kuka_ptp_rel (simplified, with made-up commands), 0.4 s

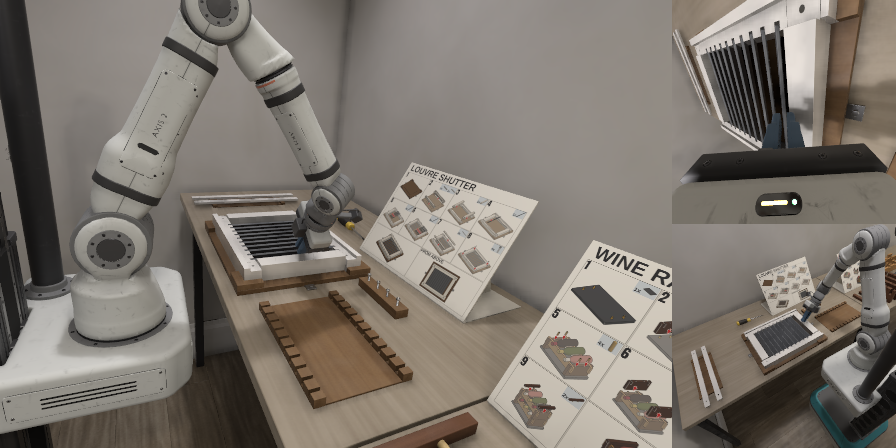R joints 2 19 130 55 51 -48, 443 128 78, -3 64 -77, 4 -77 -64, 8. Torso joints 429. Base. Camera 126 -706 445, 41 85 -32, 91 -41 9

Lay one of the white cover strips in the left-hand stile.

PTP_REL {A1 -5.94, A2 -6.73, A3 -1.60, A4 -10.59, A5 -2.35, A6 16.62}
GRIP(41.9)
